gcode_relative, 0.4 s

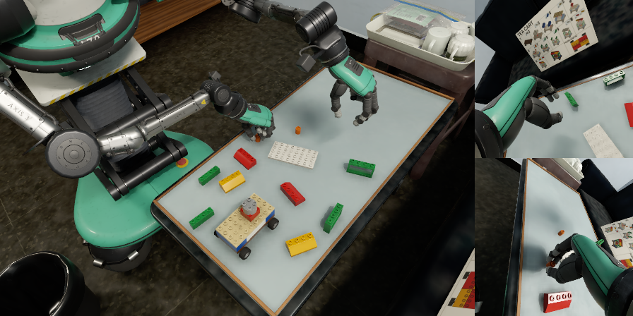R 345 284 38, 0 0 -100, 41 91 0, 9, tips 15 32 125, 24 55 126, 6 57 125, -10 40 66, -22 39 59. L 556 376 186, 0 0 -100, -94 -35 0, 29, tips 15 -25 124, 24 -68 125, 6 -69 125, -10 -40 66, -22 -39 60. Camera 837 -145 699, -54 38 -76, 65 76 -8

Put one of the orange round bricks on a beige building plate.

T1 G91 G1 X0.8 Y0.2 Z15.0 A0.0 B0.0 C0.0 S0.0
T1 M100 (thumb) -0.2 0.0 0.9
T1 M100 (index) -0.5 -1.1 -0.3
T1 M100 (ring) 0.0 0.0 -2.7
T1 M100 (little) 0.8 1.0 -3.0
T2 G91 G1 X0.0 Y0.0 Z0.0 A0.0 B0.0 C0.0 S29.4
